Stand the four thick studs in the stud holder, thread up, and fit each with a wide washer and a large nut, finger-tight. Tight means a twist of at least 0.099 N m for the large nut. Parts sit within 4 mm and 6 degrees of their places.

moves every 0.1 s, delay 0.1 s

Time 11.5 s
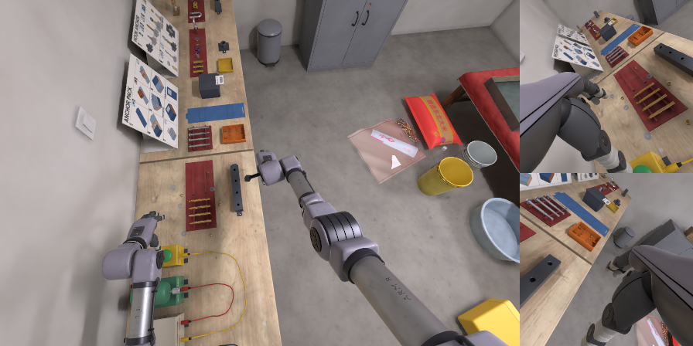C567 R501724347500600500487500599096t515488623i526605624m505606625r484606622l460602603e540629265 L411706278500600500514500401096t515512623i526395624m505394625r484394622l460398603e435650176 E492567

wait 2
Rr501490501l500498501
Rr504458494l505476507
Rr505436467l511447495
Rr504447447l512439467
Rr501476456l508460453
Rr500496477l502488465
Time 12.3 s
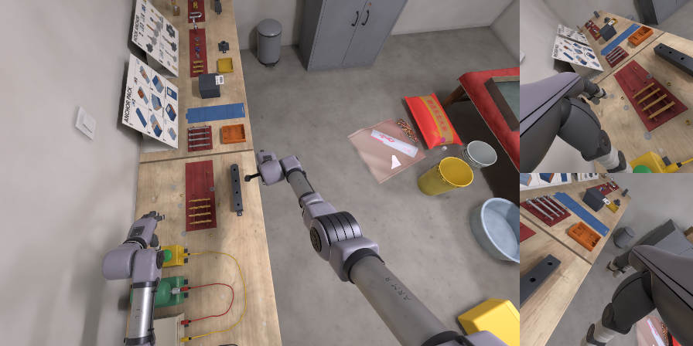C567 R501724347500600500487500599096t515488623i526605624m505606625r489543592l471550599e540629265 L411706278500600500514500401096t515512623i526395624m505394625r484394622l460398603e435650176 E492567

Rr500499493l499501484
Rr500500495l500501494
Rl500500496
R501500501501501500500
R502499503503502501500
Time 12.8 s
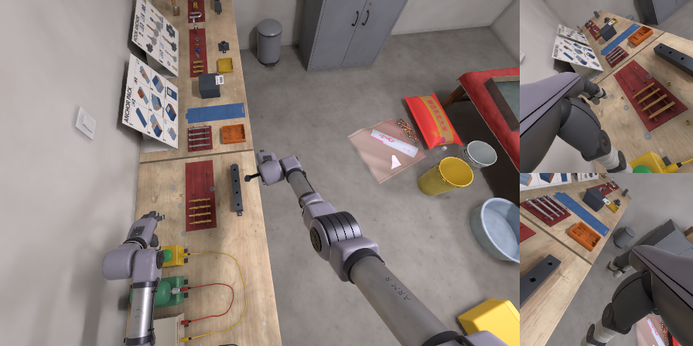C567 R501724347500600500487500599096t515488623i526605624m505606625r489540567l473538560e540629265 L411706278500600500514500401096t515512623i526395624m505394625r484394622l460398603e435650176 E492567

R503499505504502501500
R505499507505503501500
R506497509507504502500
R507496510509505503500
R507496510511505504500
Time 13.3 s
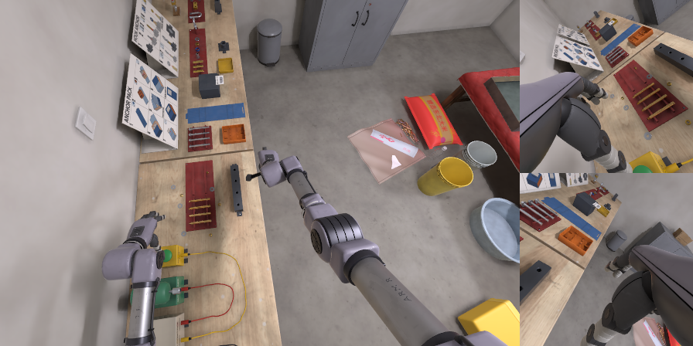C567 R503723351498600509492491599096t515488623i526605624m505606625r489540566l473537560e541631264 L411706278500600500514500401096t515512623i526395624m505394625r484394622l460398603e435650176 E492567

R507493512512504504500
R507492511513504505500
R506490511514503507500
R505488510514501509500
R504486509514500510500
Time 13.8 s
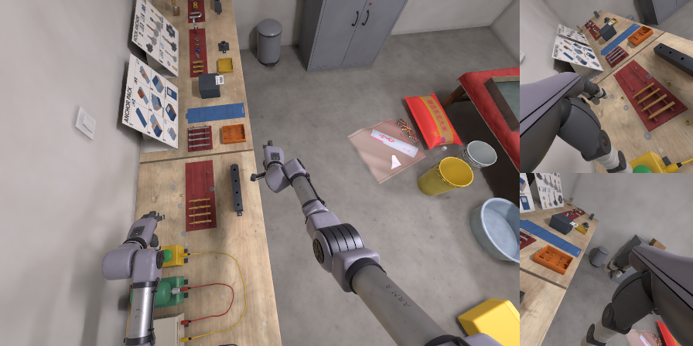C567 R506718358490594532501468595096t515488623i526605624m505606625r489540566l473537560e543635259 L411706278500600500514500401096t515512623i526395624m505394625r484394622l460398603e435650176 E492567

R502484506514498511500
R500482503513496512500
R499483501511493512500e505509488
R498483499509490513500
R496484496506488513500
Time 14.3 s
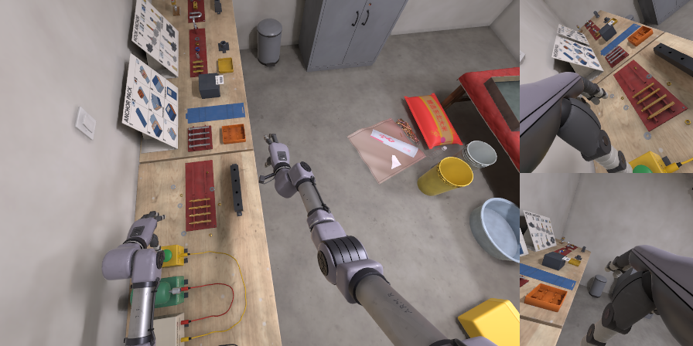C567 R506709362469580552505447585096t515488623i526605624m505606625r489540566l473537560e546640253 L411706278500600500514500401096t515512623i526395624m505394625r484394622l460398603e435650176 E492567

R497487492502487511500
R497490488498485510500
R499494485493485508500
R503499482489486506500
R507503481485488504500
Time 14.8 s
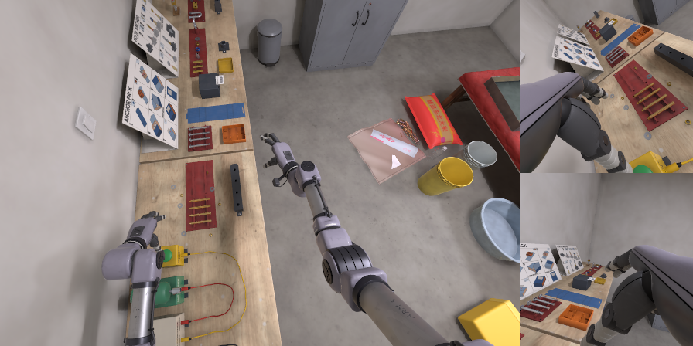C567 R504703356441570540494447584096t515488623i526605624m505606625r489540566l473537560e549643248 L411706278500600500514500401096t515512623i526395624m505394625r484394622l460398603e435650176 E492567

R512507479481490502500
R518509478478492499500
R523511479476496496500
R529512480475501493500
R535511481474506490500
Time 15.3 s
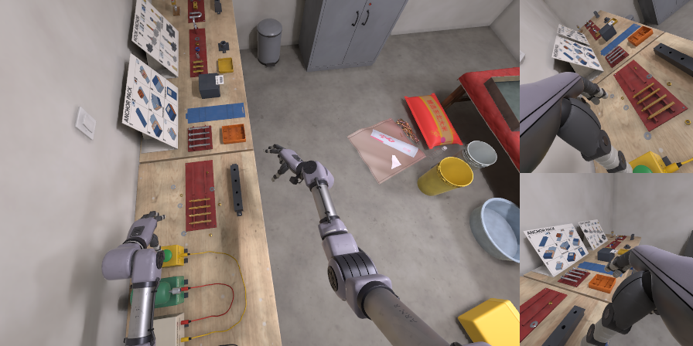C567 R511707343436577502480480596096t515488623i526605624m505606625r489540566l473537560e552645245 L411706278500600500514500401096t515512623i526395624m505394625r484394622l460398603e435650176 E492567

R539509482474510488500
R542506484476514487500
R546503485477519485500
R548499487480522483500
R549496489483525483500
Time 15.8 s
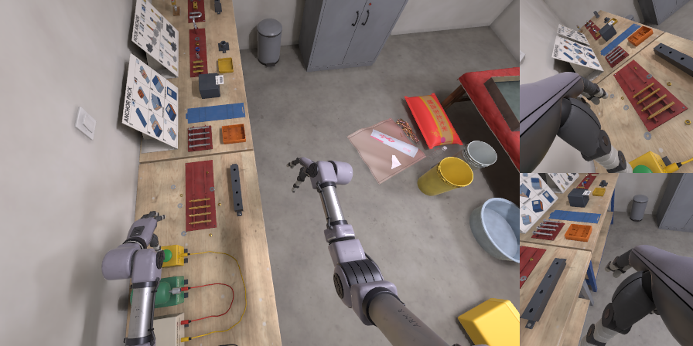C567 R534711332451584477503528596096t515488623i526605624m505606625r489540566l473537560e556646241 L411706278500600500514500401096t515512623i526395624m505394625r484394622l460398603e435650176 E492567

R548492490487526483500
R547488490490527482500
R545485490493528482500
R542483491496527483500
R539481491499526484500
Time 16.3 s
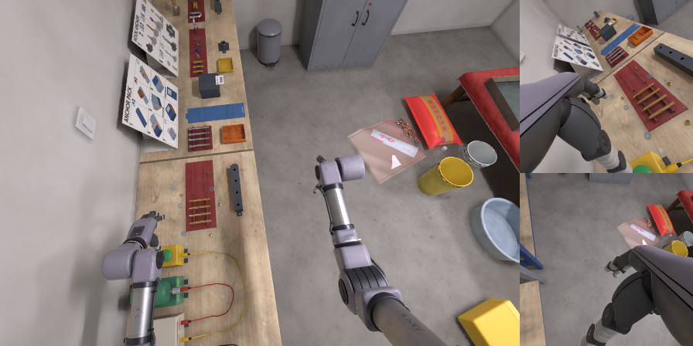C567 R561706326467592478558539571096t515488623i526605624m505606625r489540566l473537560e558648237 L411706278500600500514500401096t515512623i526395624m505394625r484394622l460398603e435650176 E492567

R535480492501525485500
R531481491502523486500
R527481492503520487500
R523482493503518489500
R518484494503515491500
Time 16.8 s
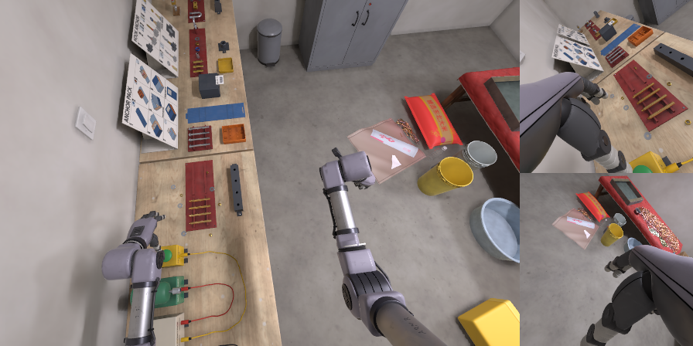C567 R581695322486599492592516536096t515488623i526605624m505606625r489540566l473537560e560648235 L411706278500600500514500401096t515512623i526395624m505394625r484394622l460398603e435650176 E492567

R515486495504512492500
R512489495503510493500
R508492496502507495500
R505495498502504497500
hold
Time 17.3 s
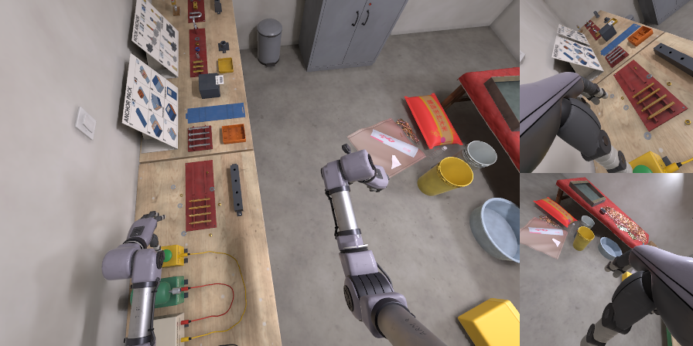C567 R589688319499600500599501515096t515488623i526605624m505606625r489540566l473537560e561649234 L411706278500600500514500401096t515512623i526395624m505394625r484394622l460398603e435650176 E492567

hold
hold
L513494497505505498500
L527488494509509495500
L533487492510510494500
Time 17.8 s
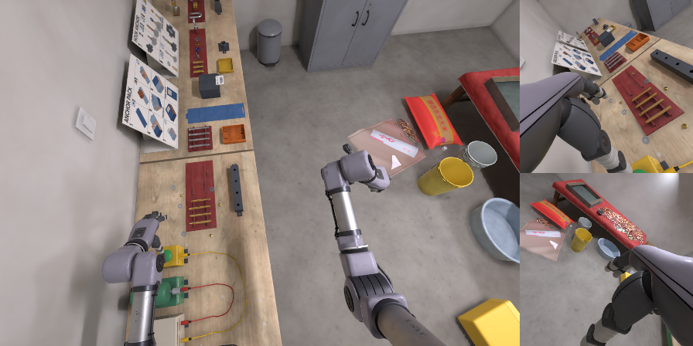C567 R589688319500600500599500514096t515488623i526605624m505606625r489540566l473537560e561649234 L415704277502600505509505400096t515512623i526395624m505394625r484394622l460398603e435649174 E492567

L533487494511511494500
L532486493511511494500
L532486492511511494500
L532487492511511494500
L533487492511511494500
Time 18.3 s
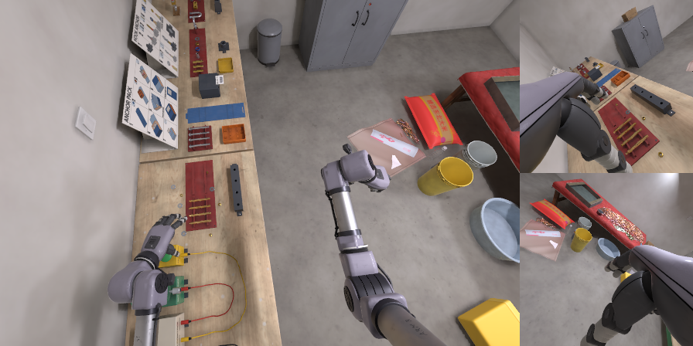C567 R589688319500600500599500514096t515488623i526605624m505606625r489540566l473537560e561649234 L433697274515596523490525404096t515512623i526395624m505394625r484394622l460398603e441646163 E492567

L532487493511511494500
L532486493511512493500
L532487493511512493500
L533487493511512493500
L533487493511511493500
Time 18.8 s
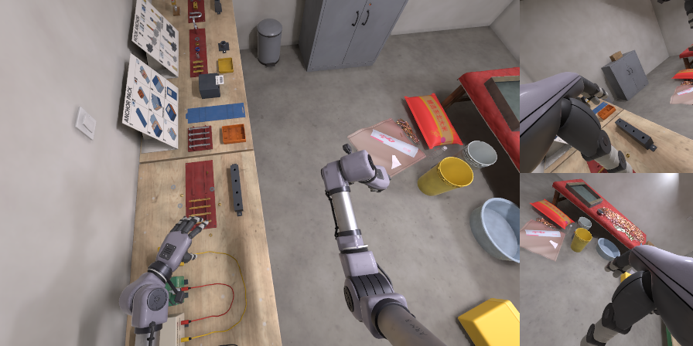C567 R589688319500600500599500514096t515488623i526605624m505606625r489540566l473537560e561649234 L452689271531588537474545415096t515512623i526395624m505394625r484394622l460398603e444643155 E492567

L531486493511511494500
L531486493510511494500
L533486494511512493500
L532488494511512493500
L532488494511512494500
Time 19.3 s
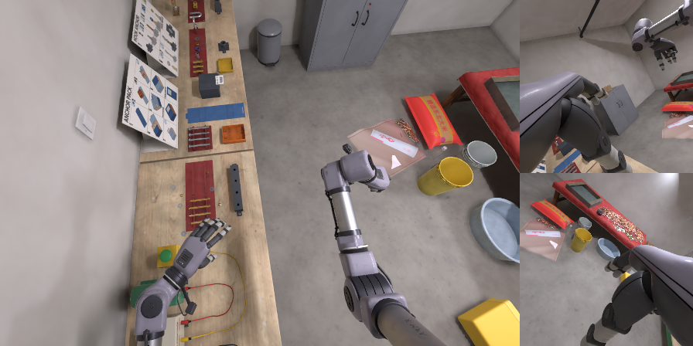C567 R589688319500600500599500514096t515488623i526605624m505606625r489540566l473537560e561649234 L470682267548575546464564432096t515512623i526395624m505394625r484394622l460398603e446642153 E492567

L531488494511511494500
L532487495511512493500
L531487495511512494500
L532486495511512494500
L533487494510512494500
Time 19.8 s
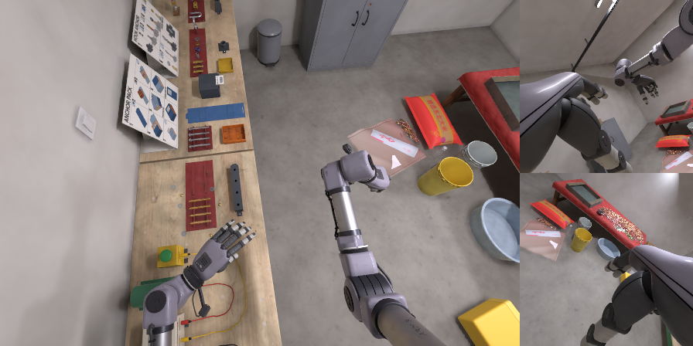C567 R589688319500600500599500514096t515488623i526605624m505606625r489540566l473537560e561649234 L487674264565559548460580455096t515512623i526395624m505394625r484394622l460398603e452643155 E492567

L533487494511512494500
L532487495511512494500
L530488496510511494500
L519492498506507496500
hold
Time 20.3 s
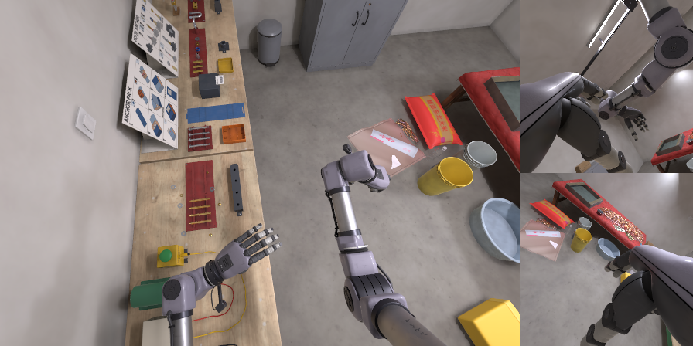C567 R590688319500600500599500514096t515488623i526605624m505606625r489540566l473537560e561649234 L505667261579543544462590479096t515512623i526395624m505394625r484394622l460398603e465644162 E492567

hold
hold
L501500500
B500499503
B500497509
B499495516
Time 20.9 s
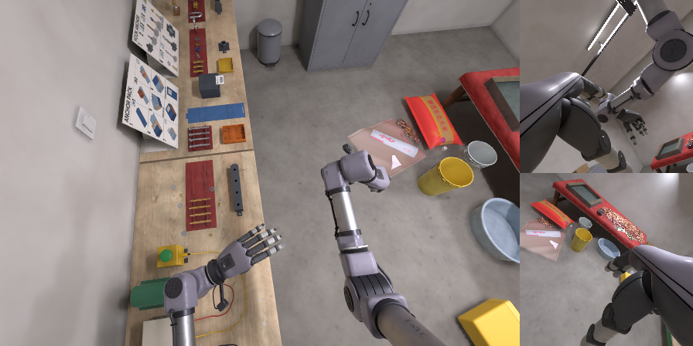C567 R589688319500600500599500514096t515488623i526605624m505606625r489540566l473537560e561649234 L505667261580542543463591480096t515512623i526395624m505394625r484394622l460398603e467644163 E492567

B499492523
B499490529
B499488536
B499486542
B498485547
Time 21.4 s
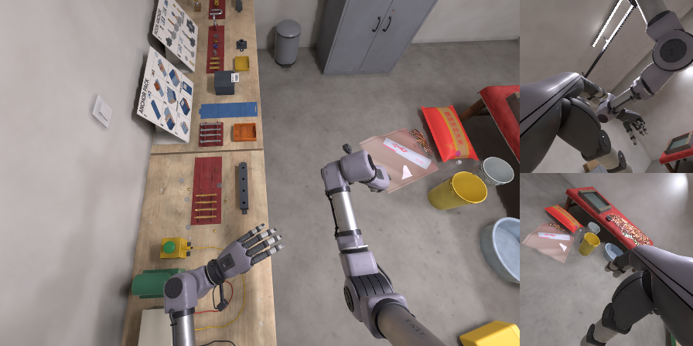C567 R588688321500600500599500515096t515488623i526605624m505606625r489540566l473537560e561649235 L505667261579542544463591479096t515512623i526395624m505394625r484394622l460398603e468644162 E492567

B498483553
B499481558
B499479563
B498478566
B498477572
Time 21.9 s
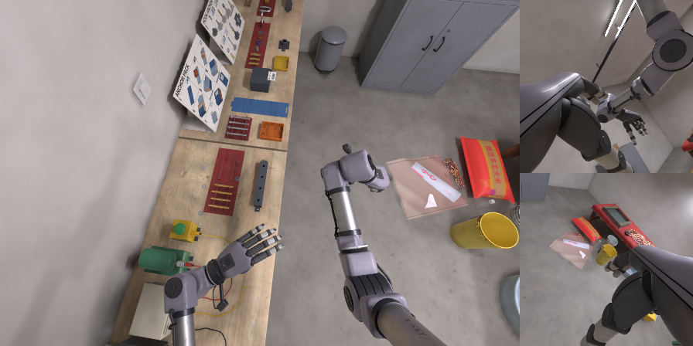C567 R587689326500600500599500517096t515488623i526605624m505606625r489540566l473537560e561650240 L504668266579542545463591479096t515512623i526395624m505394625r484394622l460398603e468646166 E492567

B498476574
B499475576
B499474579
B498473581
B498473582
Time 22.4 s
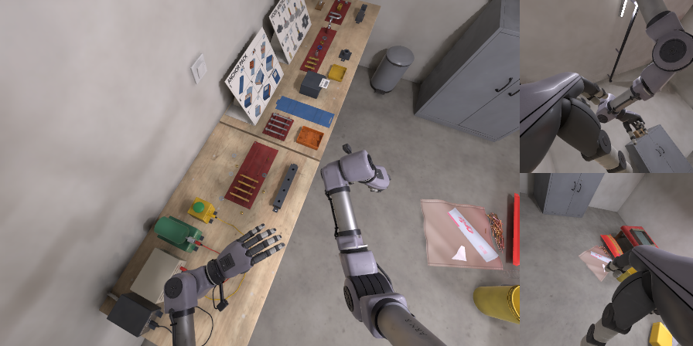C567 R586690323500600500598500517096t515488623i526605624m505606625r489540566l473537560e561651237 L504669262578542545463591479096t515512623i526395624m505394625r484394622l460398603e468647163 E492567

B498472584
B499472584
B499473584
B499473582
B498473582
